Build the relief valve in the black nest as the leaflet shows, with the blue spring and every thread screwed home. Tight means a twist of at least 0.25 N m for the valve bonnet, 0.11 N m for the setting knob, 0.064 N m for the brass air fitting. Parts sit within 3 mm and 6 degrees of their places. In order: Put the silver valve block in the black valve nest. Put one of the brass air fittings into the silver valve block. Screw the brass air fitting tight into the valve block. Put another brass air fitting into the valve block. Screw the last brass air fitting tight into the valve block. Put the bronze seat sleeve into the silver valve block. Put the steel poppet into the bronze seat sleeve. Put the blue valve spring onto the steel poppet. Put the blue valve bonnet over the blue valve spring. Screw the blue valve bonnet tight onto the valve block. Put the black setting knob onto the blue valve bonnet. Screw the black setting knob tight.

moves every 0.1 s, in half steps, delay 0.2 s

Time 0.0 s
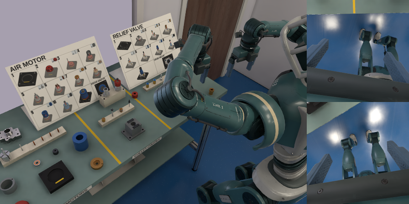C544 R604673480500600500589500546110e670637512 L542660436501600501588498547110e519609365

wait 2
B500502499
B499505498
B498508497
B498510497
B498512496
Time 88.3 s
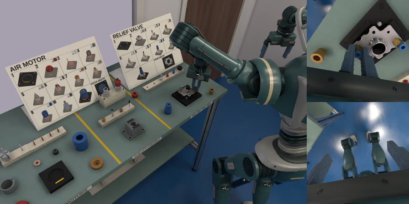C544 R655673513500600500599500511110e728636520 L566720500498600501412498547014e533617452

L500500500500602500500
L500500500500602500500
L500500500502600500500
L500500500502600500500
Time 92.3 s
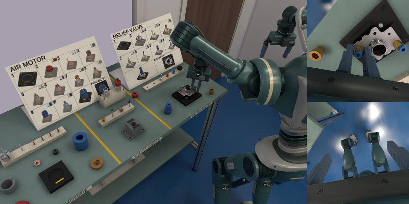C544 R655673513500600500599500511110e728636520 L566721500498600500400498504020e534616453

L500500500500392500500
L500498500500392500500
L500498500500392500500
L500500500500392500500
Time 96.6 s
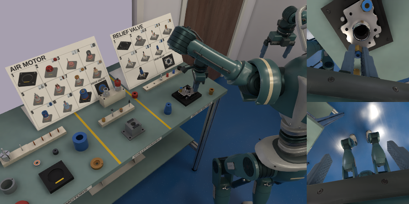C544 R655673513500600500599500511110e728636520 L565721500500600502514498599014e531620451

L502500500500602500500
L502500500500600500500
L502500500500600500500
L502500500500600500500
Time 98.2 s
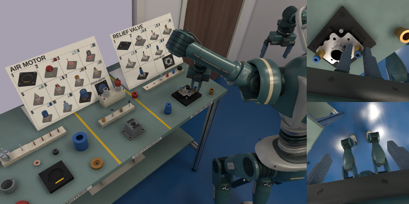C544 R655673513500600500599500511110e728636520 L565721500502600501597499476020e530622450

L500500500500478500500
L500500500500454500500
L500500500500424500500
L500500500500402500500
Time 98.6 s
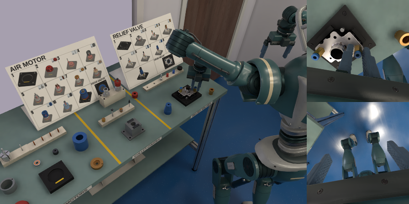C544 R655673513500600500599500511110e728636520 L565721500502600501600498493020e530622450

L500500500500394498500
L500500500500392498500
L500500500500392498500
L500500500500392500500
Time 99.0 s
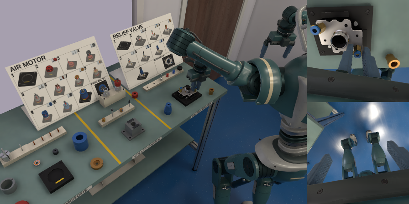C544 R655673513500600500599500511110e728636520 L565721500501600502577498563020e530621450

L500500500500390500500
L500500500500390500500
L500500500500392498500
L500500500500392498500
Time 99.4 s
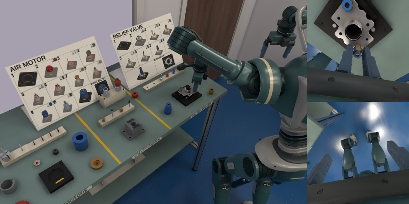C544 R655673513500600500599500511110e728636520 L565721500500600502508498600020e531619451

L500500500500390500500
L500500500500390500500
L500500500500392498500
L500500500500392498500
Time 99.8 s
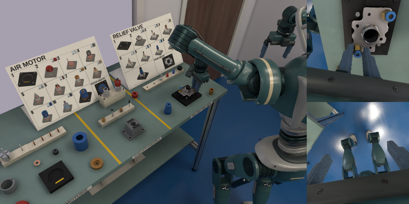C544 R655673513500600500599500511110e728636520 L566721500498600502434498575020e532618452

L500500500500392500500
L500500500500392500500
L500500500500390500500
L500500500500390500500e512484509
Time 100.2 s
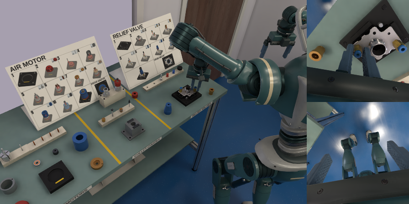C544 R655673513500600500599500511110e728636520 L566721500498600501400498505020e533616453

L500500500500392500500
L500500500500392498500
L500500500500392498500
L500500500500392500500
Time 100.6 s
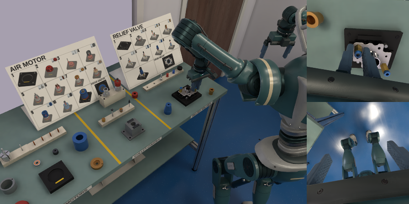C544 R655673513500600500599500511110e728637520 L566721501498600499421498438020e535614454

L500500500498392500500
L500500500500394500500
L500500500500414500500
L500500498500438500500
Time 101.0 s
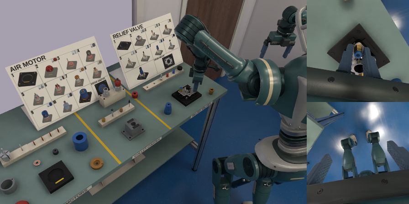C544 R655673513500600500599500511110e728637520 L565721501500600499499499400020e538610457

L500500500500466500500
hold
hold
hold
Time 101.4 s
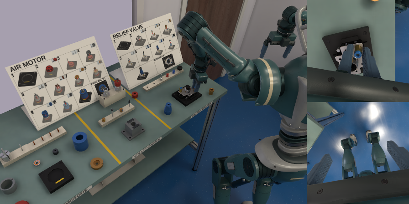C544 R655673513500600500599500511110e728637520 L565721501500600499528499404020e539609458

L500500500500500500496
hold
L500500500500500500496
hold
L500500500500500500496
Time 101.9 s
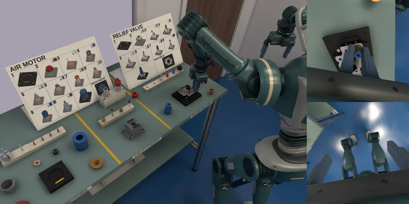C544 R655673513500600500599500511110e728637520 L565721501500600499528499404014e539609458

hold
L500500500500510500496
L500500500500528500500
L500500500500552500500
L500500500500574500500
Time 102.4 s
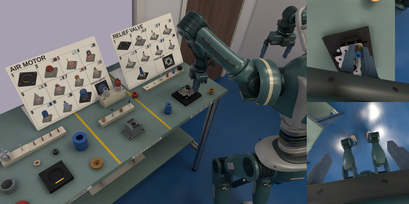C544 R655673513500600500599500511110e728637520 L565721501500600499526499403014e539609457

L500500500500586500500
L500500500500590500500
L500500500500590500500
L500500500500590500500
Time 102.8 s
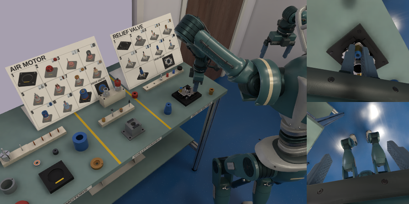C544 R655673513500600500599500511110e728637520 L565721501500600499468499405014e536612455

L500500500500592500500
L500500500500592500500
L500500500500592500500
L500500500500590500500
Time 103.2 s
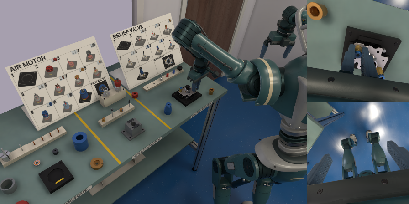C544 R655673513500600500599500511110e728637520 L566721501499600499416499446014e534615454

L500500500500590500500
L500500500502592500500
L500500500502592500500
L500500500500590502500
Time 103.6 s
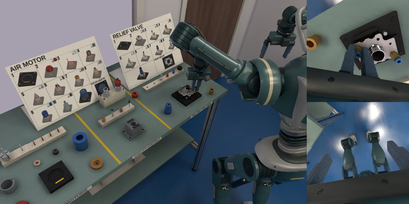C544 R655673513500600500599500511110e728637520 L566721500499600500400499510014e533617452

L500500500500582502500
L500500500500564500500
L500500500500540500500
L500500502500518500500
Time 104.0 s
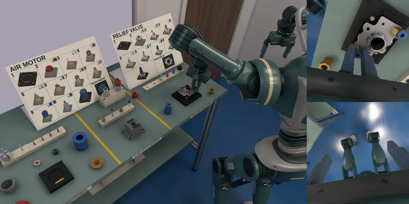C544 R655673513500600500599500511110e728637520 L566721500498600501425498566014e532619452

hold
hold
L500500502500528500500
L500500500500558500500
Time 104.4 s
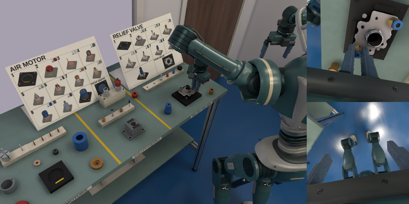C544 R655673513500600500599500511110e728637520 L566721500499600501434498575014e532619452

L500500500502570500500
L500500502502566500500
L500500500500544500500
L500500500500516500505
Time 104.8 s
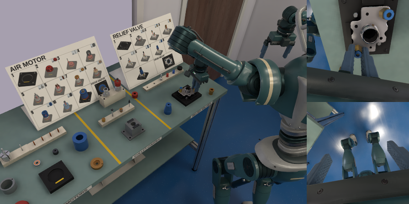C544 R655673513500600500599500511110e728637520 L566721500499600502468497595015e531620451

hold
hold
hold
hold
L500500502500502500515
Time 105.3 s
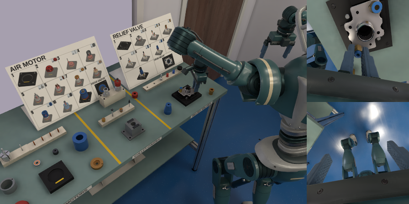C544 R655673513500600500599500511110e728637520 L566721500500600502480498598015e531620451

L500500502500502500508
hold
hold
hold
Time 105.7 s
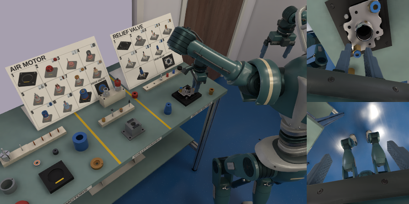C544 R655673513500600500599500511110e728637520 L565721500500600502481498598023e531620451

hold
L500490498
L500478498
L500468500
L504466501500498500506
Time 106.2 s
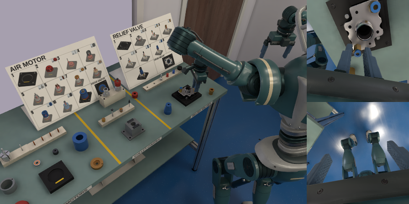C544 R655673513500600500599500511110e728637520 L566718500500600502481498598023e531619449

L517474504
L531484507500500500508
L539494509
L539502509498500500503
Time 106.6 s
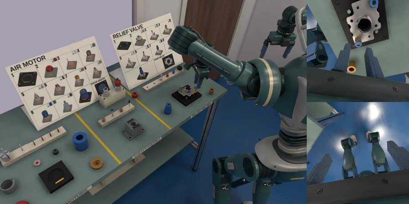C544 R655673513500600500599500511110e728637520 L569713501500600503480497598032e532616449

L539508509
L541510510500500500503
L541508508
L539508507500500500503
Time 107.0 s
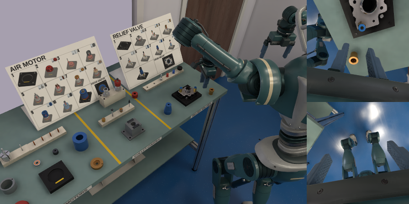C544 R655673513500600500599500511110e728637520 L578714503499600502480498598038e537613459

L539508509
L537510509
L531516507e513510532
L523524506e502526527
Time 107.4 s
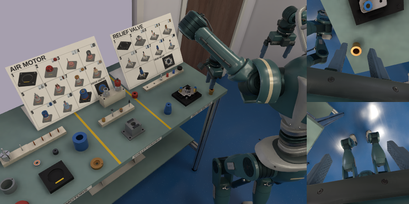C544 R655673513500600500599500511110e728636520 L586716504499600502480498598041e543612467

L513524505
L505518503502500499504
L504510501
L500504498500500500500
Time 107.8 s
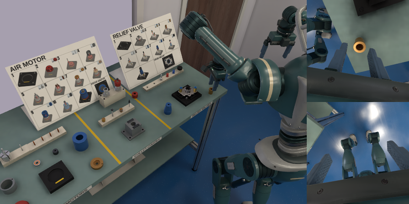C544 R655673513500600500599500511110e728636520 L589721506499600502480498598045e543616472

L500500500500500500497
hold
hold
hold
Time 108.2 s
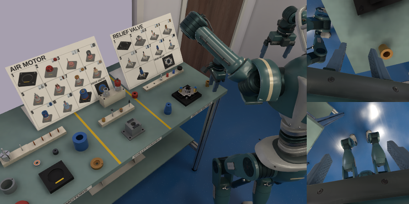C544 R655673513500600500599500511110e728636520 L589721506500600502480498598042e543616472

hold
L498498510
L495494521
L494494532
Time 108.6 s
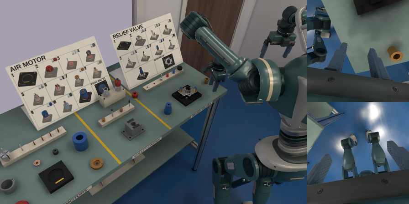C544 R655673513500600500599500511110e728636520 L589721506500600503480497598042e544616472

L495494540
L494494542
L494494542
L494500542
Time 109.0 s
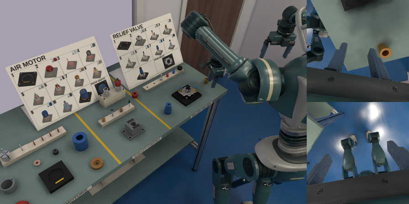C544 R655673513500600500599500511110e728636520 L588719514500600502480498598042e545616475

L494506544
L494508544498500500500
L493508539
L495506530
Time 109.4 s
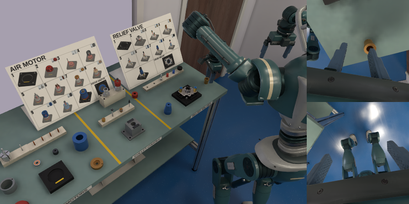C544 R655673513500600500599500511110e728636520 L587720523500600501480498598042e547619479

L497502520
L498500510
L499500504
hold
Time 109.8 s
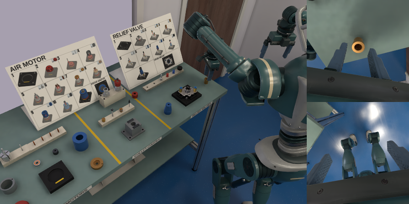C544 R655673513500600500599500511110e728636520 L586721528500600501480499598042e548620481

hold
L500506498500500502503
L501512496500500502496
L499516498
L498516500
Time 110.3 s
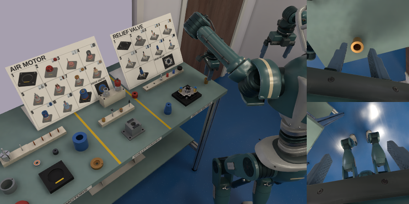C544 R655673513500600500599500511110e728636520 L586722528499600501480499598045e549621482

L500514500
L500512500
hold
hold
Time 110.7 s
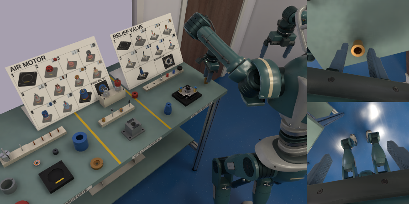C544 R655673513500600500599500511110e728636520 L586725528499600501480499598038e549622483

hold
L500500500500500498492
hold
hold
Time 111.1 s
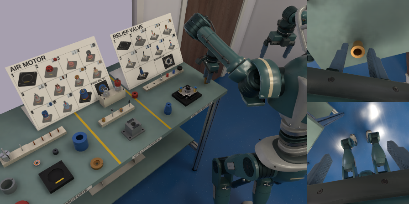C544 R655673513500600500599500511110e728636520 L586725528499600501480499598036e549622483

L500500500500500500492
hold
L500500500500500500492
hold
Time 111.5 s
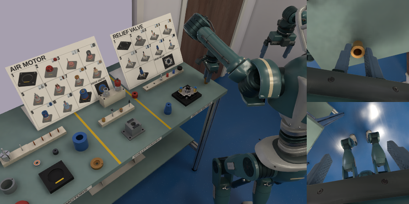C544 R655673513500600500599500511110e728636520 L586725528500600501480499598027e549622483

hold
L500486500
L500474498
L493464494
L484460488
L479456483e474484463
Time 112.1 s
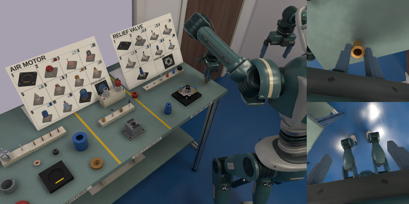C544 R655673513500600500599500511110e728636520 L586722527500600501480499598027e548620480

L476458480
L474464479
L473472475500502502500
L468480470
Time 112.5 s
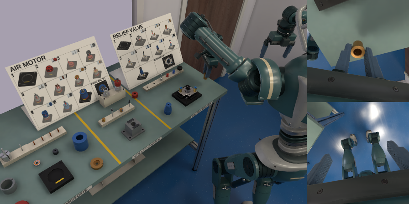C544 R655673513500600500599500511110e728636520 L581713524500600502480498598027e542617472

L465486467500502500500
L463492466500502500500
L463492466
L463492466500502500500
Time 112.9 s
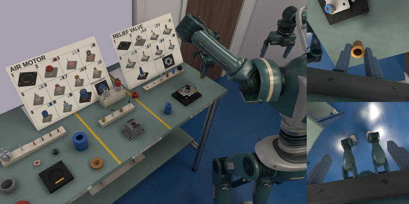C544 R655673513500600500599500511110e728636520 L574709517500600502481498598027e536617462

L465492467
L465494467498502501500
L465494467498504501500e476528447
L465496465
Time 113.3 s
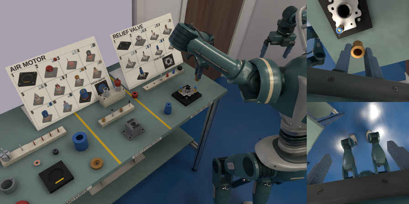C544 R655673513500600500599500511110e728636520 L566707510500600502483498598027e531620451

L466500463500504500500
L468506463500504500500
L475510469500504500500
L484516482
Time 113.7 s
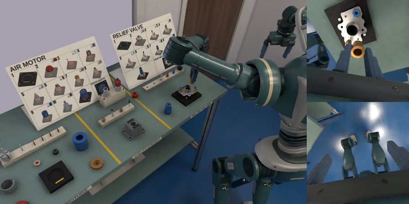C544 R655673513500600500599500511110e728637520 L560707503500600502485498599027e527626441

L496518493
hold
L500502500
hold
